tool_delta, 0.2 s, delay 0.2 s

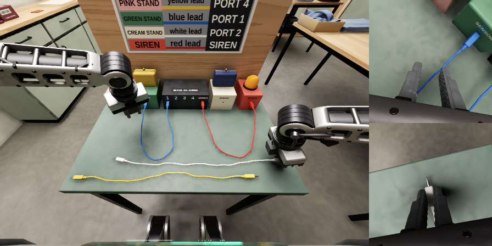R 321 429 197, 34 94 -1, -1 -1 -100, 11. L -186 353 342, -17 94 29, 86 -1 52, 28. Base. Head 0 50. Camera 445, 0 77 64, 100 0 0

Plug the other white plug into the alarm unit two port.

R500500500500500500489 L470466488511500470504 B500500500
